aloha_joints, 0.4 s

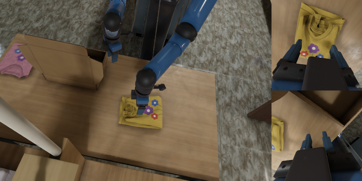R joints -15 -8 121 0 -112 55, 361 -139 152, 0 0 -100, -63 -77 0, 33. L joints -18 20 76 0 -96 -50, 536 68 97, 0 0 -100, -93 -38 0, 83. Torso joints 808. Base. Camera 929 99 901, -49 -7 -87, -32 94 10
[-0.310, 0.350, 1.326, 0.005, -1.674, -0.872, 0.88, -0.269, -0.147, 2.111, -0.004, -1.962, 0.955, 0.35, 0.808, 0.000, 0.000, 0.000]

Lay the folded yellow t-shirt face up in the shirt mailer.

[-0.258, 0.299, 1.399, 0.014, -1.695, -0.751, 0.78, -0.362, -0.109, 2.067, -0.006, -1.957, 0.919, 0.35, 0.808, 0.000, 0.000, 0.000]
